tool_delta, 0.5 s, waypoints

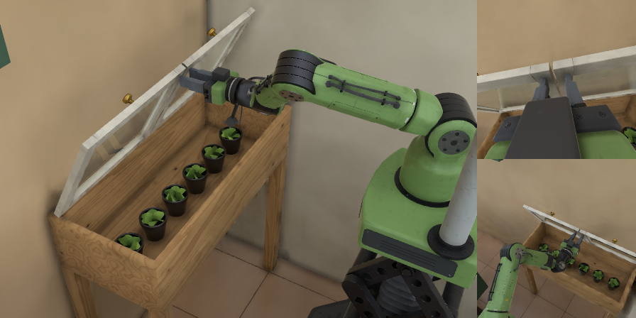R -114 775 1243, -88 4 48, 48 1 88, 34. Camera 1838, 1 64 77, 100 -2 0

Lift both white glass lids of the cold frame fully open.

R507501515500500499499
